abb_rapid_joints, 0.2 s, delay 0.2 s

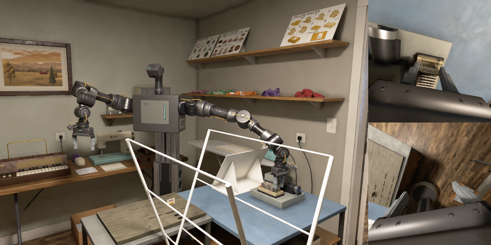R joints 113 27 -118 88 -73 20 150, 580 -255 1146, 0 0 -100, 0 -100 0, 110. L joints 62 78 -121 37 -41 40 -60, 235 845 912, 2 -3 -100, 79 -61 3, 49. Torso joints 874. Base. Camera 1837 760 1502, -94 -30 -14, -30 95 0
T_ROB_R: MoveAbsJ [112.5,26.9,-118.1,88.5,-73.0,20.5,149.7], vmax, fine, tool0;
T_ROB_R: g_MoveTo 110.0;
T_ROB_L: MoveAbsJ [62.2,78.3,-120.8,36.8,-41.4,40.2,-59.6], vmax, fine, tool0;
T_ROB_L: g_MoveTo 49.1;
Set_torso [873.8];
Set_base [0.0,0.0,0.0];

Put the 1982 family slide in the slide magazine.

T_ROB_R: MoveAbsJ [112.5,26.7,-118.2,88.2,-73.1,20.5,149.6], vmax, fine, tool0;
T_ROB_L: MoveAbsJ [61.4,77.5,-120.7,36.8,-41.1,38.4,-58.8], vmax, fine, tool0;
T_ROB_L: g_MoveTo 45.3;
Set_base [0.0,0.1,0.0];
